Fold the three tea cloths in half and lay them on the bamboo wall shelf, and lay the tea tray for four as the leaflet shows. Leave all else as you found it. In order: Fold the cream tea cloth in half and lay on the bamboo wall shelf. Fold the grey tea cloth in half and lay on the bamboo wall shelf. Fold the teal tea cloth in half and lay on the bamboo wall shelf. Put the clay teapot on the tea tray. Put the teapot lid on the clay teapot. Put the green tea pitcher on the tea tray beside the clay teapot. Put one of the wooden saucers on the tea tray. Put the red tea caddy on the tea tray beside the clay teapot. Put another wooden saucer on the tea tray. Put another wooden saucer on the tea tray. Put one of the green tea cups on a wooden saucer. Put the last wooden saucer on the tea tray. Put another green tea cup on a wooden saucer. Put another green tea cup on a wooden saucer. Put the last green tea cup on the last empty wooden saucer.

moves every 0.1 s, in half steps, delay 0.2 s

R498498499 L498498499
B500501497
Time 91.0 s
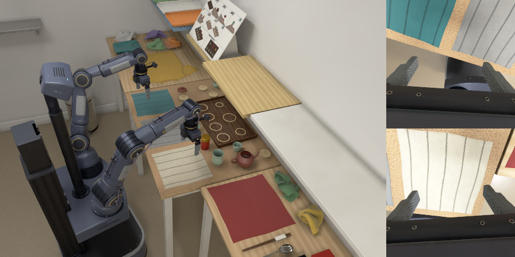C541 R504764519500600500554500416110e444714470 L438753616500600500554500416110e366714589

B500504489
L498500499 B501507478
B502511467
B503515457
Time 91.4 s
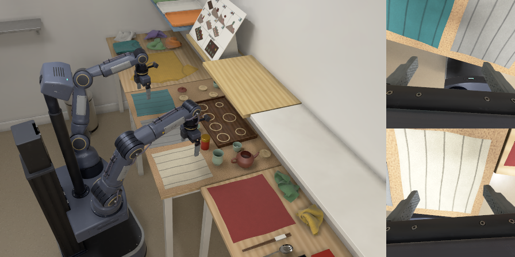C541 R504764516500600500551500414110e442714469 L440753615500600500551500414110e368714590

B503518447
B503520439
B504523430
B504525425
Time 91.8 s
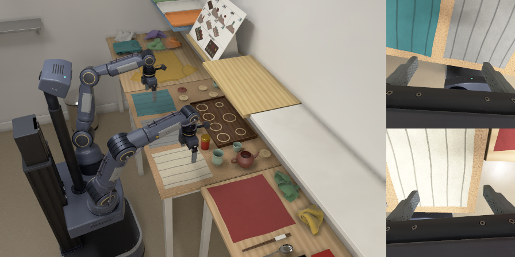C541 R500764500500600500536500407110e433714465 L455753609500600500536500407110e378714596

B505526422
B505527420
B505528418
B505527420
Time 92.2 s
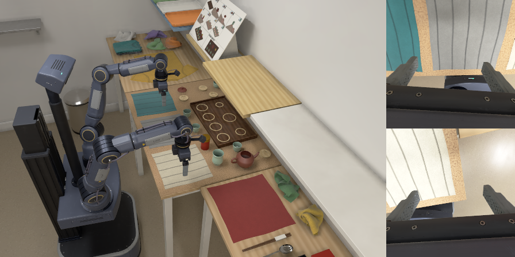C541 R493764484500600500516500401110e418714462 L470753599500600500516500401110e394714602

B505526422
B505525424
B504523429
B503521437
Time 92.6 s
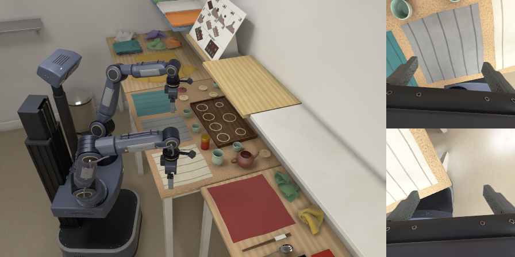C541 R481764467500600500493500400110e403714463 L485754584500600500493500400110e412714605

B503519444
B503515456
B502512464
B501508475
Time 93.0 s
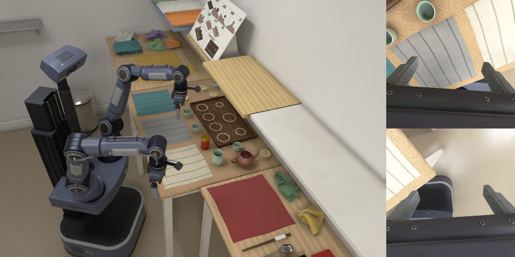C541 R470764457500600500477500403110e392714466 L493754572500600500477500403110e424714604

B500504486
hold
hold
hold
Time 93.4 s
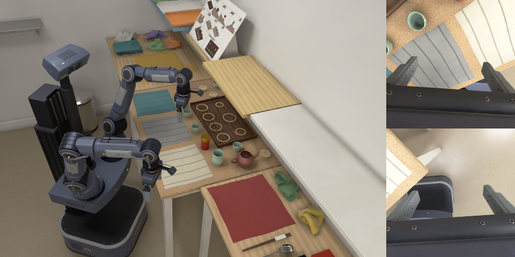C541 R466764454500600500472500404110e389714467 L495754567500600500472500404110e428714603

R499500521500492496493 L506502487500492496493
R500502540500486488485 L515506472500486488485
R501506558501480484500 L520512461501480484500
R502508563499478483477 L523514460499476483484
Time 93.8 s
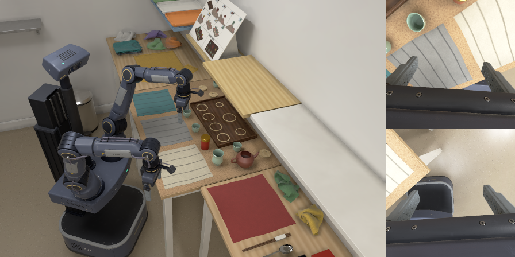C541 R466764458503600500477501403110e386713467 L497754564504600500477501403103e428714602

R504508571500474481500 L525518454500474481500
R507510575501472479492 L528520449501474479493
R507514578501472479500 L529522447500474478500
R508518581501472479493 L533524448500472478492
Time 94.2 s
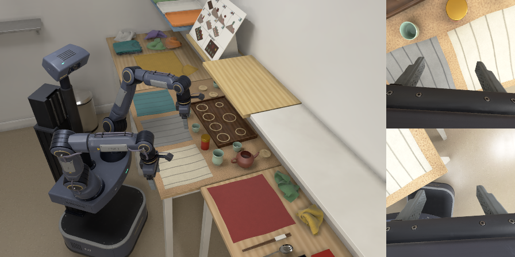C541 R467766472516599502496503400080e379712468 L502758555516599503496504400080e429714597

R506520580500474481500 L533528452498472480500
R507522583500474481492 L534532450500474481493
R505522581500474481500 L531532451500476481500
R506520573502476482493 L527532453500478481492
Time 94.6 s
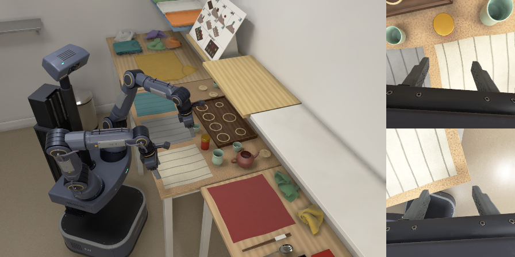C541 R469772492531595508518502402065e375711468 L511765543531595509519503402065e433715590

R504522564502480485500 L523532460500482486500
R504524562500484488492 L523536465500486488493
R504526550500490493500 L520536472499490490500
R504526538500494496500 L513536480500492493500
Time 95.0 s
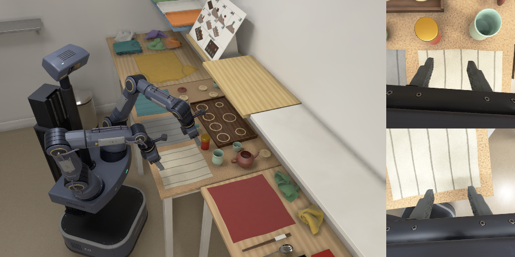C541 R470777505539591513531500405050e375711469 L516773535538591513531501405050e436717581

R505530529502496497500 L510540485
R506536525501498498500 L510546488500500500497
R507542519 L509552489
R505546515500500500496 L507554493
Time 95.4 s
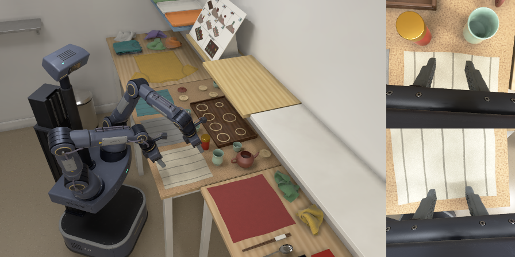C541 R472783510540591514534500406050e379711470 L518781531540591514533500406047e438719577

R501542510 L505550496
R499532509 L504540498
R498518506500500500506 L501524498
R499506502 L499508502498500499503
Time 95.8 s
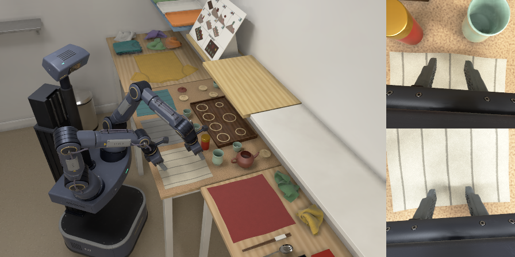C541 R472792513540591514534500406050e383711471 L520791530540591514533500406047e441722574

hold
hold
hold
L498498499500500500496
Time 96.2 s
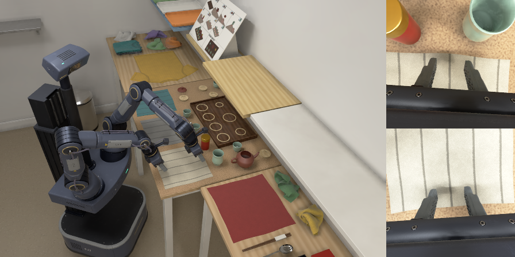C541 R473793513540591514534500406046e384711472 L520793530540591514533500406050e441721574

hold
hold
hold
hold
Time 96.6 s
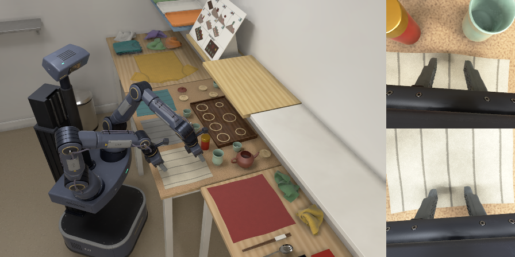C541 R473793513540591514534500406046e384711472 L520793530540591514533500406046e441722574

hold
L497496501
R496498502
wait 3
R499504502 L499504502
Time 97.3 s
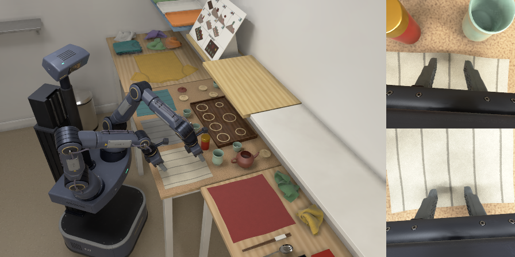C541 R472792513540591514534500406046e384711472 L520792530540591514533500406046e441721574

R497512501 L501510503
R497516501 L501516503
R497518501 L501518503
R496518502 L501518503
R499516502 L501516503
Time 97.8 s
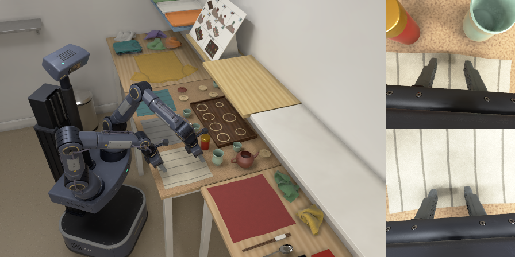C541 R472795513540591514534500406046e385711472 L520795530540591514533500406046e442722574

R499512502 L501512503
R498510499 L501506503
hold
R498508499500500500494 L501504503500500500493
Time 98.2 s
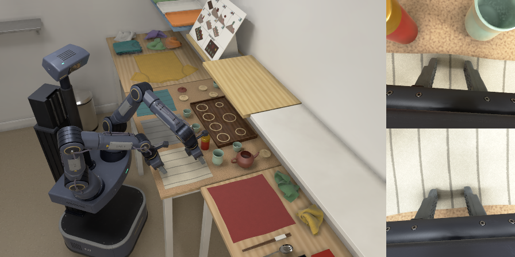C541 R472798513540591514534500406046e386712472 L521798531540591514533500406046e442722574

hold
hold
L499504502500500500504
hold
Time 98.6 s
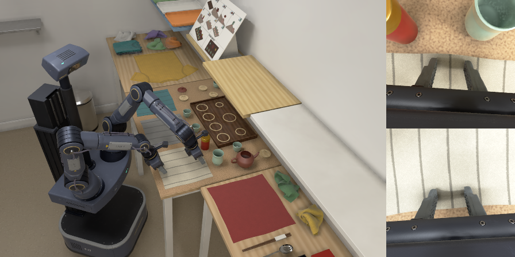C541 R472798513541590515534500406041e385712472 L521798531540591514533500406046e442722574

hold
R497508501499500502494 L499504502500500500494
hold
hold
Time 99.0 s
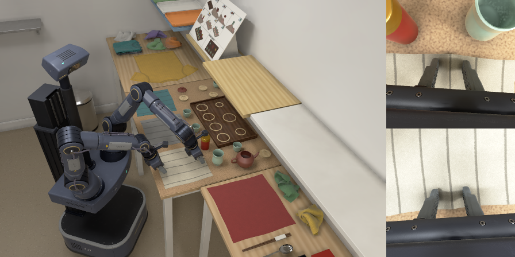C541 R472798513541590515534500406035e385712472 L521798531540591514533500406040e442722574

hold
R497508501499500502494 L500504500500500500495
hold
hold
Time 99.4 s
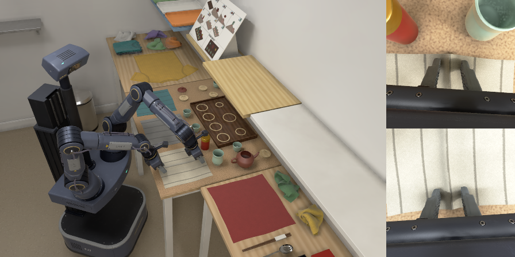C541 R472798513541590514534500406030e385712472 L521798531540590514533500406030e442722574

R498508499499500502495 L499504502500500500494
hold
R498508499499500502494 L499504502500500500495
hold
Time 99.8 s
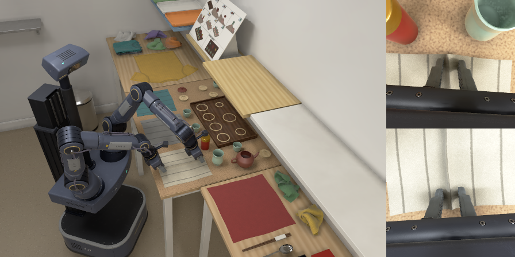C541 R472798513540590514534500406025e386712472 L521798531540590514533500406024e442722573

R497508501499500502494 L499504502499500502494
hold
hold
hold
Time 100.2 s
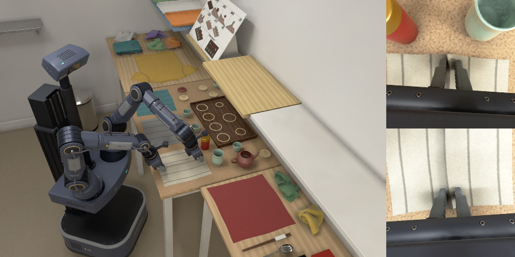C541 R472798513540591514534500406015e386712472 L521798531540591514533500406014e442723574

R498508499500500500495 L499504502500500500495
hold
hold
hold
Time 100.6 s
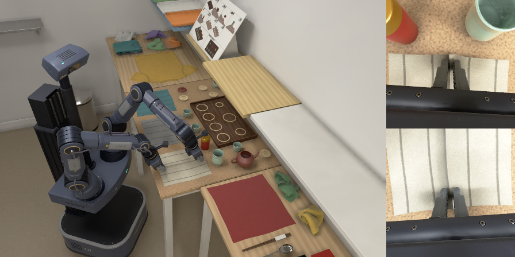C541 R472798513541590514534500406010e386712472 L521798531540591514533500406009e442722574

R498508499499500502497 L500504500500500500497
hold
R497508501499500502503 L500504500500500500504
hold
R496508500499500502495 L500504500500500500495
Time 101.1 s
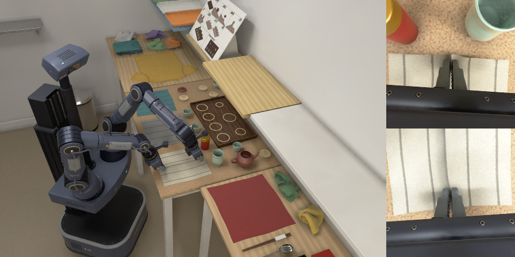C541 R472798513540590514534500406005e386712472 L521798531540591514533500406003e442723574

hold
hold
hold
hold
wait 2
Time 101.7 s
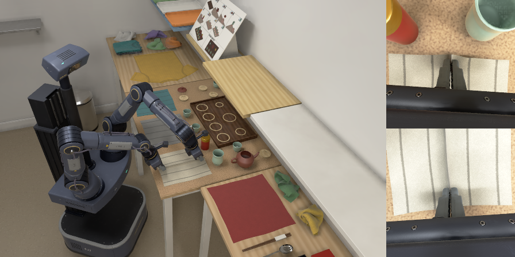C541 R472798513541590514534500406002e386712472 L521798531540591515533501406002e442723573

hold
R497506501 L500502500
R497500501e503494502 L500496500e503494502
R497492501e503484502 L500488500e503486502
R497480501e503474499 L499476502e502474501
R497466501e501466498 L497466501e500466500
R497458501e500460500 L497458501e500460500
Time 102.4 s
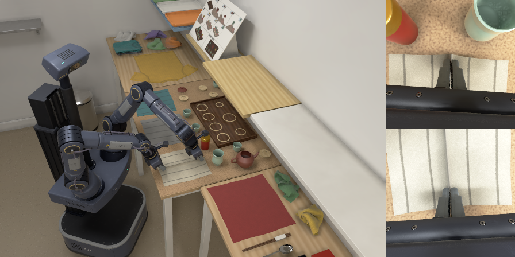C541 R472797513540591514534500406002e386709472 L521796531540591514533501406002e443720574

R498454499e500458500 L500452500e500458500
R498446499e498456499 L500446500e500456500
R497446501e498456499 L499446502e500456500
R497454501e500456500 L499452502e500456500
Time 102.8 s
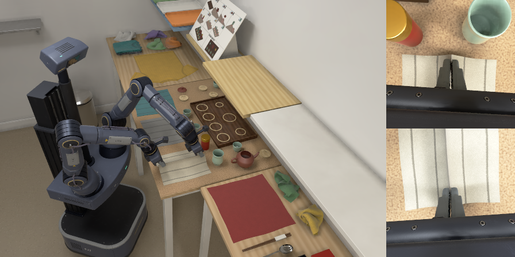C541 R472786513540591514534500406002e385700472 L521786531540591514533500406002e442711574

R499456502e502458501 L499456502e501458498
R499456502e502458501 L499456502e501458498
R497458501e502458501 L499458502e503460499
R497460501e502458501 L497458501e503460499
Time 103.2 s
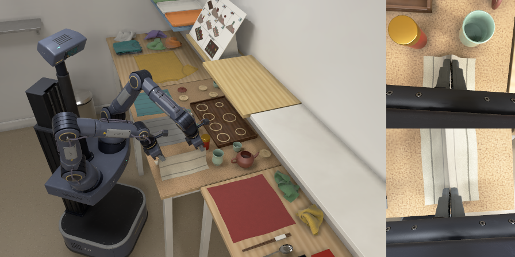C541 R472777513540591514534500406002e385691472 L521777531540591514533500406002e442702574

R497454501e501456498 L497456501e501458498
R497456501e503456499 L499456502e501458498
R497456501e502456501 L499456502e501458498
R499458502e502458501 L500456500e501458498
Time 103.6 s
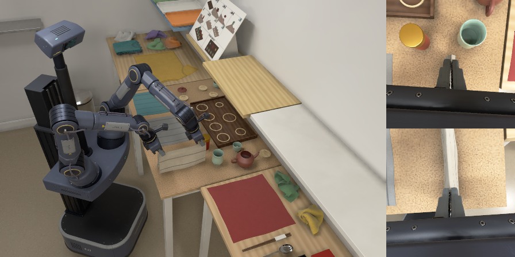C541 R472768513540591514534500406002e385682472 L521768531540591514533500406002e442693574

R497458501e503460499 L499458502e501460498
R497458501e503458499 L499458502e503460499
R497456501e502458501 L497456501e502458501
R497456501e502456501 L499456502e501458498
